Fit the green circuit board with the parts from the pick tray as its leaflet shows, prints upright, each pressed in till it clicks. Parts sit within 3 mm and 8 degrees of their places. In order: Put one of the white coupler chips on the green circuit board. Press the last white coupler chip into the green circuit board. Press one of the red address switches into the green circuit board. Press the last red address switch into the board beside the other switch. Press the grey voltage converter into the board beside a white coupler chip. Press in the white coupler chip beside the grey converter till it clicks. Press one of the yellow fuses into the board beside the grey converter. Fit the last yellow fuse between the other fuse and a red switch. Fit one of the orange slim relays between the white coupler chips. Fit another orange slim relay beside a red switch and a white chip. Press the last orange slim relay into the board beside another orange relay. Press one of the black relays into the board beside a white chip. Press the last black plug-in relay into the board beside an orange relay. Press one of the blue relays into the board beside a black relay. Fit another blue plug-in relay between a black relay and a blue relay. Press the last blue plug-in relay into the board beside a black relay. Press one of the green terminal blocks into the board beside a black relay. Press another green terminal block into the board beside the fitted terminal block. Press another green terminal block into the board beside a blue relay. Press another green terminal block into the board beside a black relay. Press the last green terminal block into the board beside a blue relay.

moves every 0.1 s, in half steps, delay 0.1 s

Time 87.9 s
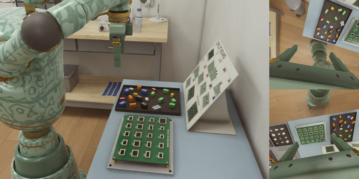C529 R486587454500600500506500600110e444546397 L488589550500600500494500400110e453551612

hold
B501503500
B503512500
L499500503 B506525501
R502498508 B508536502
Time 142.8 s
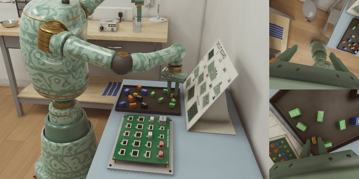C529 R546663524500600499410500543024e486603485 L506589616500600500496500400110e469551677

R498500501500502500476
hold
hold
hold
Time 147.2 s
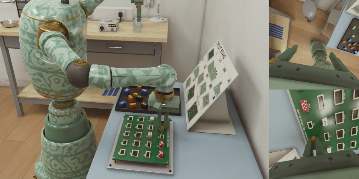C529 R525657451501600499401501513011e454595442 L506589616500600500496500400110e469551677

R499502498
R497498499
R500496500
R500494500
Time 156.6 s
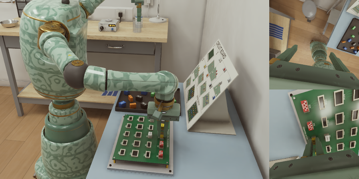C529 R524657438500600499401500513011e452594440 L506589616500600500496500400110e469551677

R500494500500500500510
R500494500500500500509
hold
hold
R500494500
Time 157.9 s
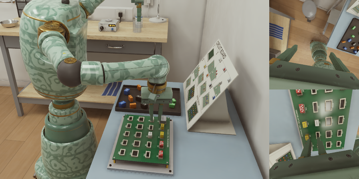C529 R517648455501600498400501500020e448591437 L506589616500600500496500400110e469551677

R455500612501482502500e511500506
R454504610501482502500
R454504610501482502500
R457508611501484502500
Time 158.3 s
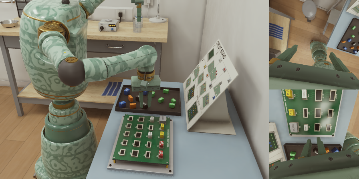C529 R508648478501600498401501486020e449591438 L506589616500600500496500400110e469551677

R457510611501484502500
R458514604501482502500
R463516590500482500500
R469518574503482501500
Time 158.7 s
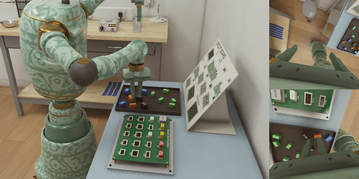C529 R500650501501600498403500474020e458594444 L506589616500600500496500400110e469551677

R476518558503484501500
R484518541501488502500
R490516522500492500500
R494512511
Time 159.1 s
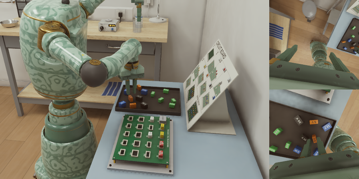C529 R495654514500600499407500463020e464597450 L506589616500600500496500400110e469551677

hold
hold
hold
R500510500
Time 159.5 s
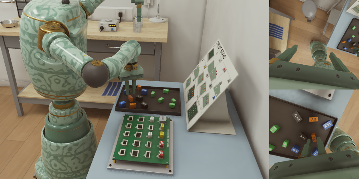C529 R494656515501600499408500462020e465598450 L506589616500600500496500400110e469551677

R500520500
R498526501500502500500
R498524501
R500518500
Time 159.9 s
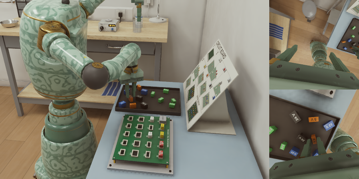C529 R494660515500600499407500463020e465600451 L506589616500600500496500400110e469551677

R500510500
hold
R497502499500500500480
hold
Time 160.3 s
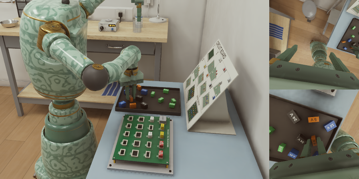C529 R494662515500600499407500463020e465602451 L506589616500600500496500400110e469551677

hold
hold
R500496500
R500476500
R499452498
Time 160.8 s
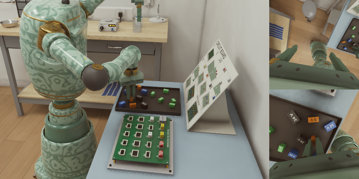C529 R494661515500600499407500463012e464602451 L506589616500600500496500400110e469551677

R501432488500504500500
R508426474500508500500
R519438441501514502500
R530458409501520502500
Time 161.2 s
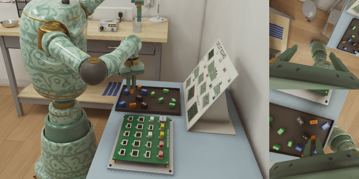C529 R495647511501600499406501466012e464595448 L506589616500600500496500400110e469551677

R536476393500524500500
R537486390499522498500
R537494390499522498500
R537498390499522498500
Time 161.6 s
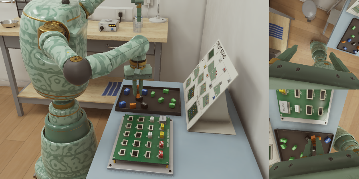C529 R503643488500600500402500482012e452590440 L506589616500600500496500400110e469551677

R537506390498522501500
R537510390498522501500
R532514403499522498500
R525518417499522498500
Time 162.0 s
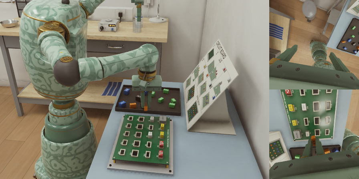C529 R510644465499600500400499499012e446589436 L506589616500600500496500400110e469551677

R520522435497520499500
R516526455497518499500
R510524478e503500501
R504518494
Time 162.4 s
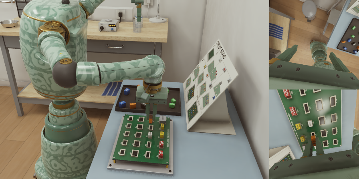C529 R514649452500600499401500513012e445591436 L506589616500600500496500400110e469551677

R500510500
hold
hold
hold
R499506498
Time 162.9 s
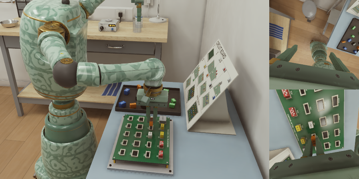C529 R515651452500600499401500513012e445591436 L506589616500600500496500400110e469551677

R499514498
R499514503
R500510504
R500506504
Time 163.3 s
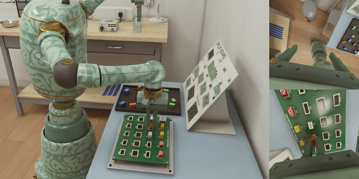C529 R515654452500600499401500513012e445591436 L506589616500600500496500400110e469551677

R499506503
R500504500
R499506498
R499508498500502500500
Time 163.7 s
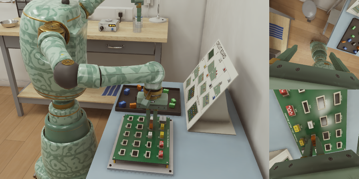C529 R515654452500600499401500513012e445592436 L506589616500600500496500400110e469551677

R499510498
R499520498
R500528500500500500500
R499530498
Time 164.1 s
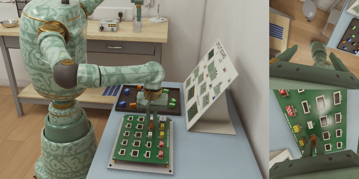C529 R515655452501600499401501514012e445592436 L505589616500600500496500400110e469551677

hold
R499524498
R499516498
R500512500
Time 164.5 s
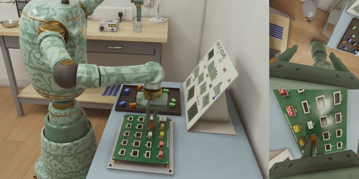C529 R515655452501600499401501513012e445592436 L505589616500600500496500400110e469551677

R500506500
R500504500
R500502500
hold
hold
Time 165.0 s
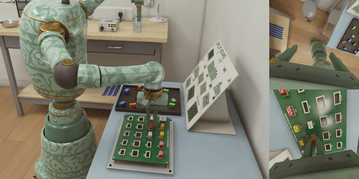C529 R515655452500600499401500513012e445592436 L506589616500600500496500400110e469551677

R500500500
R500498500
R500496500
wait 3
R497494499
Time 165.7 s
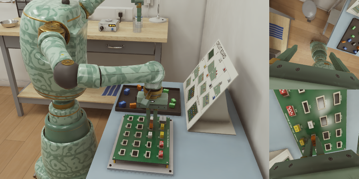C529 R515654452500600499401500513012e445592436 L506589616500600500496500400110e469551677

R498488501
R500486500
R500490500
hold
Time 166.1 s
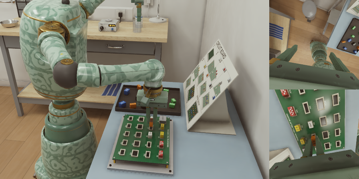C529 R515652452500600499401501513012e445591436 L506589616500600500496500400110e469551677

hold
hold
R499504498
R498510496
R498512501
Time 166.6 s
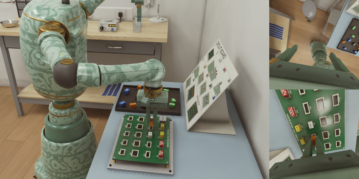C529 R515653452500600499401500513012e445591436 L506589616500600500496500400110e469551677

R500510504
R501508506
R501506502
R498506501
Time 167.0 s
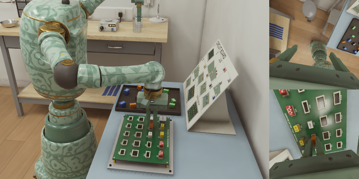C529 R515654453500600499401500513012e445592436 L506589616500600500496500400110e469551677

R496508500
R497508499
R499510498
hold
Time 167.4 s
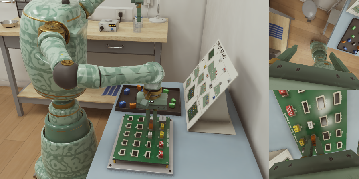C529 R515655452500600499401501513012e445592436 L506589616500600500496500400110e469551677

R500508500
R500518500
R498528501
R498530501
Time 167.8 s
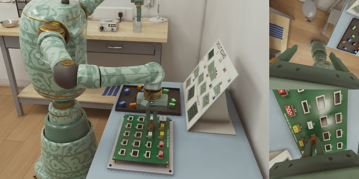C529 R515655452501600498401501513012e445592436 L505589616500600500496500400110e469551677

R500526500
R500520500
R500512500
R500506500
R500502500
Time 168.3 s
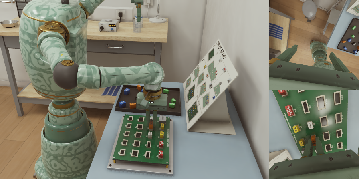C529 R515655452501600498401501513012e445593436 L506589616500600500496500400110e469551677

R500500500
R501498502
hold
hold
R501496502
hold
R500494500
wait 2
R501494502500500500510
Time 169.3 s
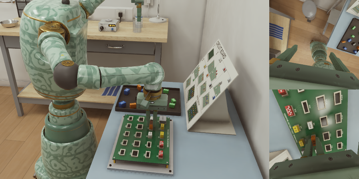C529 R515655452500600498401501513012e445592436 L506589616500600500496500400110e469551677

R501494502500500500509
R498498501
hold
R497494499
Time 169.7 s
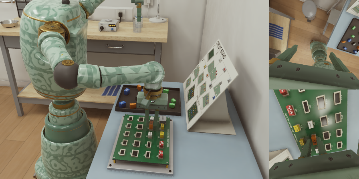C529 R515655453501600498401501513021e445592436 L506589616500600500496500400110e469551677

R498482501
R495470509500484500500
R490466525500458500500
R482472546500434500500
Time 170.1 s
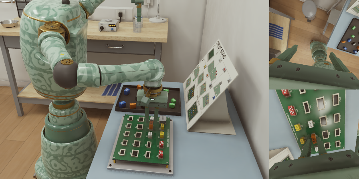C529 R514651453500600498400501509021e445591436 L506589616500600500496500400110e469551677

R470484569501418502500
R465494585501410502500
R464502592501408502500
R463508595501406502500
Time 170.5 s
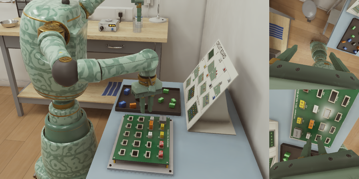C529 R509647467501600499411500454021e445589436 L506589616500600500496500400110e469551677

R463512595500406500500
R466516587500408500500e530500517
R468518579501408502500e533496518
R474518563501414502500
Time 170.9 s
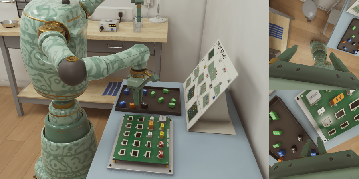C529 R502650487501600498462499407021e450590438 L506589616500600500496500400110e469551677

R481520549501426502500
R487518535501446502500
R491516519500468500500
R495510509502486499500
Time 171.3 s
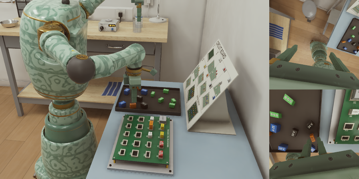C529 R498654498500600498516498401021e455590442 L506589616500600500496500400110e469551677

R497504504502496499500
hold
hold
R504502500
